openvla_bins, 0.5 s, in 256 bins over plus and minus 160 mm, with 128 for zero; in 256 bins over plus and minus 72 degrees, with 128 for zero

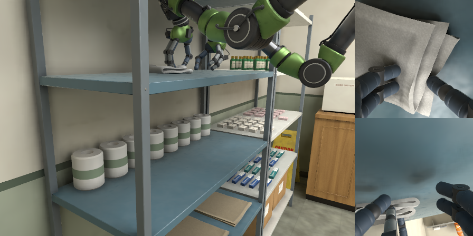R 105 -202 991, -44 81 -38, 70 5 -71, 56, tips 0 -38 146, 12 36 146, -12 36 146. L 0 -195 957, -15 98 16, 75 0 66, 33, tips 0 25 145, 12 -25 146, -12 -25 146. Camera 1281, 1 -98 -21

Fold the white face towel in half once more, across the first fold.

128 128 128 128 128 128 114 128 128 128 128 128 128 128 128 128 123 126 123 142 132 112 0 128 115 123 128 142 124 128 141 125
